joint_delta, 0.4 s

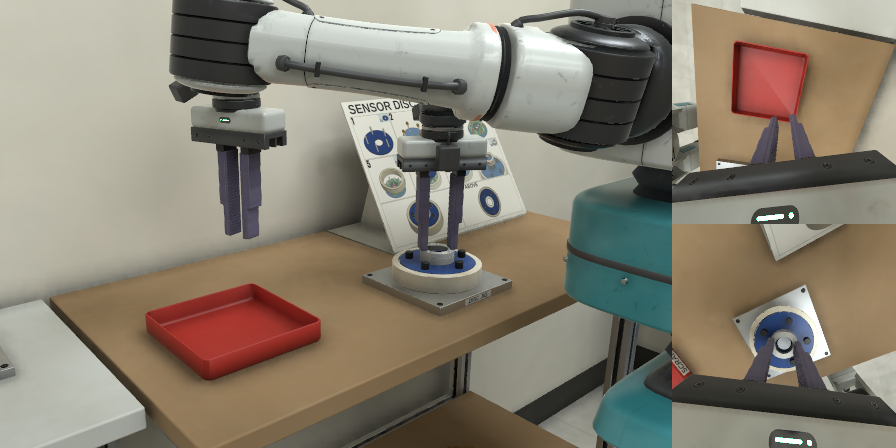R joints 86 10 -89 96 -94 91 -62, 400 22 915, 0 0 -100, -54 -84 0, 36. L joints 102 54 -100 90 -83 90 -36, 500 319 973, 0 0 -100, 95 31 0, 22. Torso joints 366. Base. Camera -253 765 1236, 74 -61 -29, -63 -77 0

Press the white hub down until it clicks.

R488499489494488489496500 L499498500495501500497500 B500500500
